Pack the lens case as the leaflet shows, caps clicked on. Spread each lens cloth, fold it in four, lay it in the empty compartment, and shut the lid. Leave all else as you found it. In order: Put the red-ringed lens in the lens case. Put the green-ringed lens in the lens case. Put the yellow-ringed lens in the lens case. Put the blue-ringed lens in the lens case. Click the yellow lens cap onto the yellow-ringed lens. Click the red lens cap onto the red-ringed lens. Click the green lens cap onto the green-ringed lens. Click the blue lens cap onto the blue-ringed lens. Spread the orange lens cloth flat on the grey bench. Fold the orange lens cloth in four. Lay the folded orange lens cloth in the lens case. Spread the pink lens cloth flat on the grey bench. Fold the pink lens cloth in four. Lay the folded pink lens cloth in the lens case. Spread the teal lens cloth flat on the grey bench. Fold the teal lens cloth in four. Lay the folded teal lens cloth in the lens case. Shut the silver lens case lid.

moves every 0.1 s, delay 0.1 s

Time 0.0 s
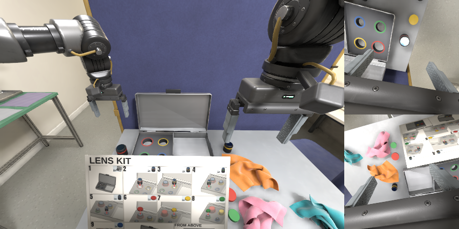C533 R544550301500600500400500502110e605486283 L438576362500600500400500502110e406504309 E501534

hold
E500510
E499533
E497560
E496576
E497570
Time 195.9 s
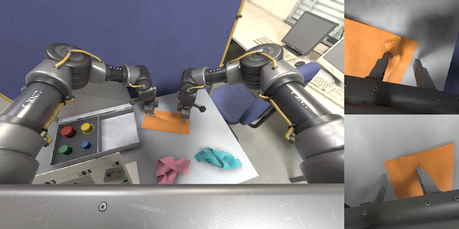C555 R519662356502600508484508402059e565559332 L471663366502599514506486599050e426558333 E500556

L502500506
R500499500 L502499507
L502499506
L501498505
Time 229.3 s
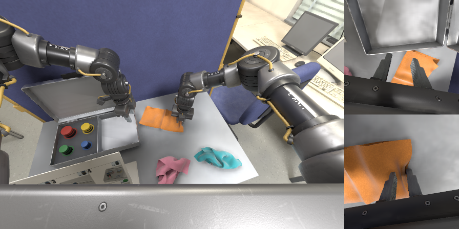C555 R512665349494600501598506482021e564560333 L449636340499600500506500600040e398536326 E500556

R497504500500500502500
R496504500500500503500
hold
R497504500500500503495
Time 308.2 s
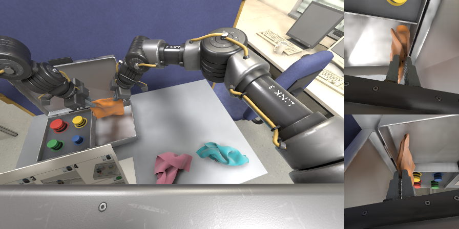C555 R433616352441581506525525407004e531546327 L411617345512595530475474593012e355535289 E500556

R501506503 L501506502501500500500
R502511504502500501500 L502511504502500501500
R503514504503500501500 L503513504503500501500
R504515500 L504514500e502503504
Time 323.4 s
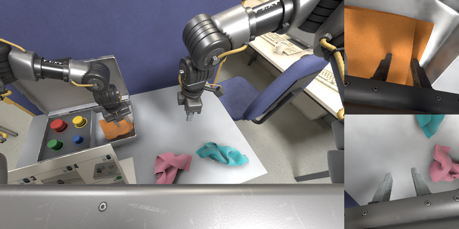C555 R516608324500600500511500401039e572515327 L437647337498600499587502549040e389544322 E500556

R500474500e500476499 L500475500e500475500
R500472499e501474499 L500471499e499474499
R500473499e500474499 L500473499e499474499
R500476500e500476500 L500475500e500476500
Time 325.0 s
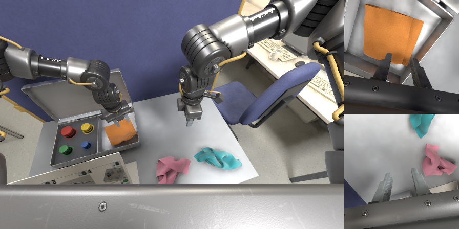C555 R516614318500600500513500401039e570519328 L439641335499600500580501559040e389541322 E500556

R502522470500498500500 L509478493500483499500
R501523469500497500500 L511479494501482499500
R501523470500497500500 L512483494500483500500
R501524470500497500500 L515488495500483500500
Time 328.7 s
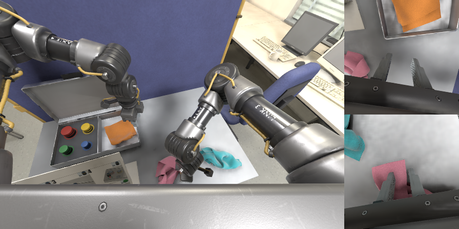C555 R515665282500600503490503401027e541570327 L460626328499600500506500600040e406532328 E500556

R500501504
R500501503501500500493
R501501504
R501501503501500499500
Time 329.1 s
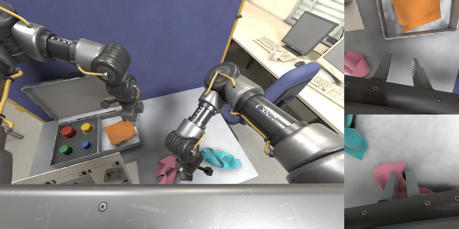C555 R515665283500600505490505401016e542570328 L460626328499600500506500600040e406532328 E500556

hold
hold
hold
R502500501500500500497
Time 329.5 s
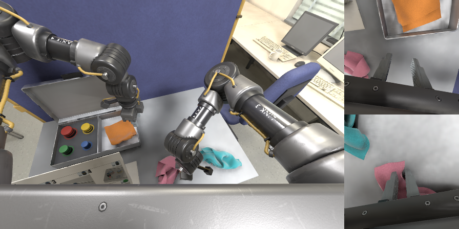C555 R515665284501600505490506401015e541570328 L460626328499600500506500600040e406532328 E500556

R504499501500500500492
R506499502500500500492
R505499502
R504500502500500500497
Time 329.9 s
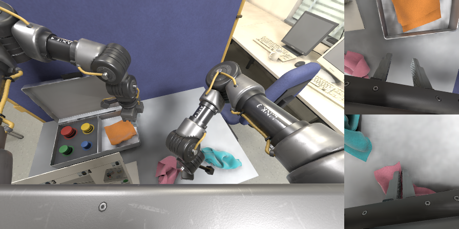C555 R516665284501600506490506401005e542569328 L460626328499600500506500600040e406532328 E500556

R502500502
R501500501500500500505
R500500501
hold
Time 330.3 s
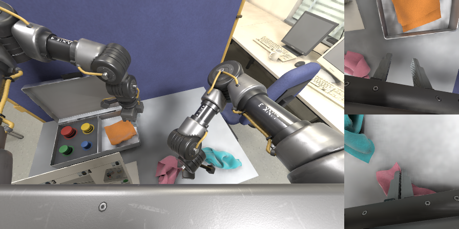C555 R517665285501600505490506401004e544569328 L460626328499600500506500600040e406532328 E500556

R500500500500500500495
hold
R500500500
hold
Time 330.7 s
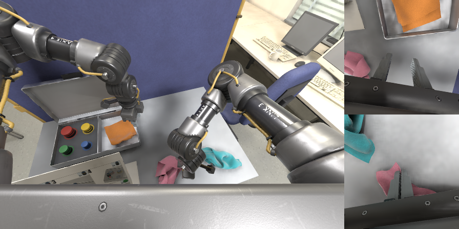C555 R517665285501600505490506401002e544569328 L460626328499600500506500600040e406532328 E500556

hold
R500499500
hold
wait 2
R499494501
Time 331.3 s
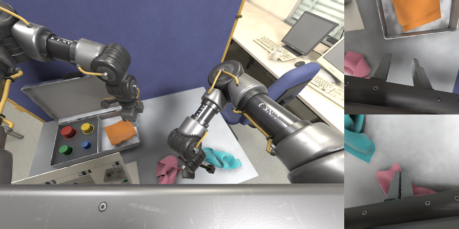C555 R517665285501600505490505401002e544569328 L460626328499600500506500600040e406532328 E500556

R498487503
R496479505
R494474506
R494470507
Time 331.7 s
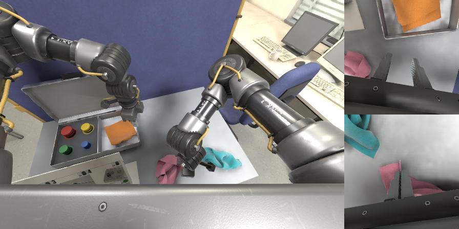C555 R516659286501600506490506401002e543565329 L460626328499600500506500600040e406532328 E500556

R494470508
R495472511500497500500
R495474515499494500500e510468504
R496477519498492500500
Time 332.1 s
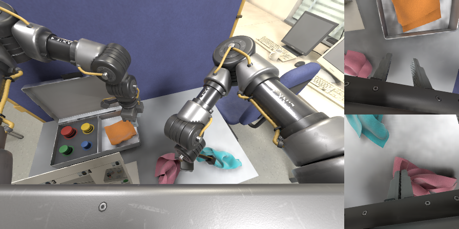C555 R514648290501600506493506400002e543553330 L460626328499600500506500600040e406532328 E500556

R496478521498490500500
R496478523498490500500
R496479523498489500500
R496479523498489500500
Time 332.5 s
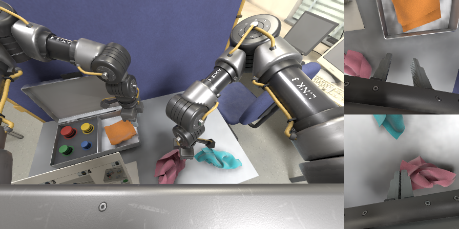C555 R512638299500600502507502400002e552540332 L460626328499600500506500600040e406532328 E500556

R497480522498490500500
R498483524498490500500
R500487526499491500500
R502493529499491500500
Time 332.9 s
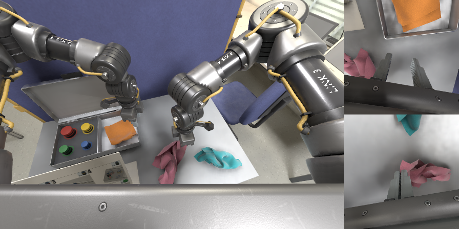C555 R511632307500600500519500402002e558535332 L460626328499600500506500600040e406532328 E500556

R503497531500492500500
R504499531500492500500
R504499532501492500500e512496500
R504500531501492500500e510495500
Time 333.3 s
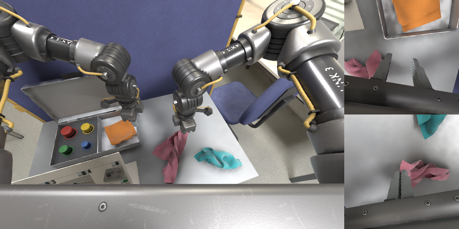C555 R513631321500600500532499405002e565533332 L460626328499600500506500600040e406532328 E500556

R504500531501492500500e506495499
R504500531500492500500
R504500530500493500500
R504500524500494500500
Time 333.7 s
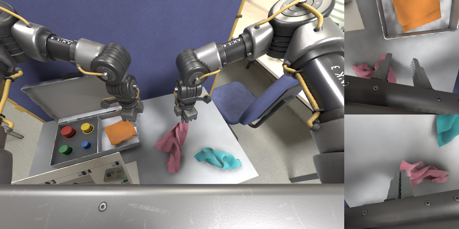C555 R514631333500600500541499409002e567532332 L460626328499600500506500600040e406532328 E500556

R503500516
R501500507501498500500
hold
hold
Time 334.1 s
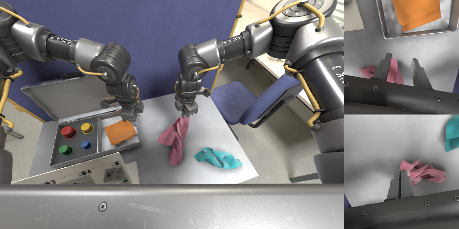C555 R515631337500600500544500410002e568532332 L460626328499600500506500600040e406532328 E500556

hold
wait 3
L504504498500497500500
L509508496500492499500
L515513494500487499500e516509506
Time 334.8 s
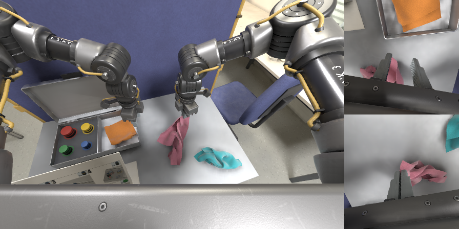C555 R515631337500600500544500410002e568532332 L461627328499600500503500600040e407533329 E500556

L520516493500483500500
L522518492500481500500
L522519492500480500500
L521519492500480500500
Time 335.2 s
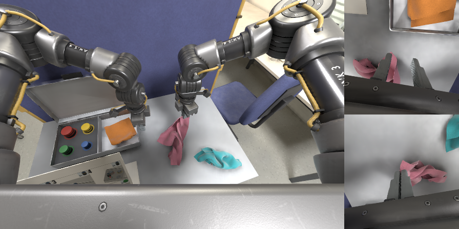C555 R515631337500600500544500410002e568532332 L467633325500600500484500599040e414537331 E500556

L520519492500481500500
L519520494500481500500
L517522495500481500500
L514524497500481500500
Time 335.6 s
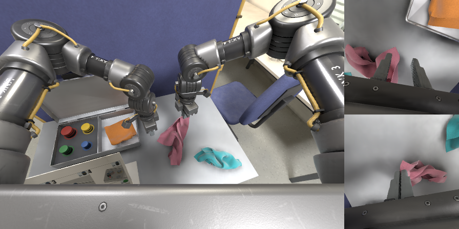C555 R515631337500600500544500410002e568532332 L475640323499600500458500591040e423545333 E500556

L512526497501480499500
L510527498501480499500e511522500
L509526499500481500500
L507520500500486500500
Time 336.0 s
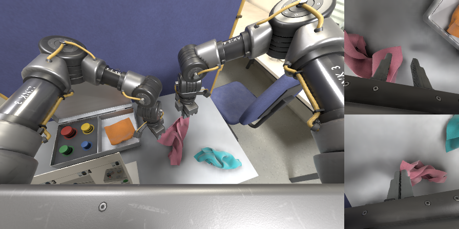C555 R515631337500600500544500410002e568532332 L480650321500600500436500577040e428554333 E500556

L506513500500490500500
hold
hold
L500500499
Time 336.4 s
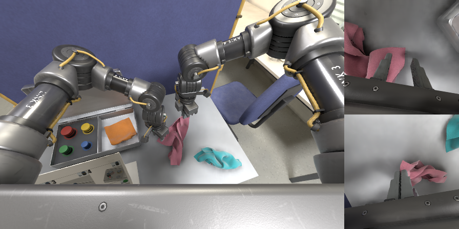C555 R515631337500600500544500410002e568532332 L483656321499600500425499566040e431559333 E500556

hold
hold
L501502500500499500503
L502506499500498500497
L503510498500496500500
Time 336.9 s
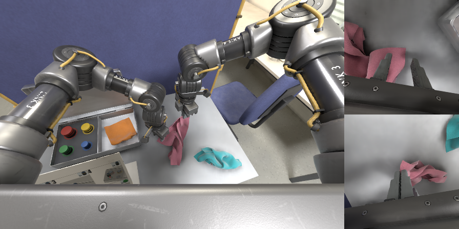C555 R515631337500600500544500410002e568532332 L483657321499600500424499565041e431560333 E500556

L504512498500495500494
L504513498500495500500
L504513498500495500500
L503510498500496500500
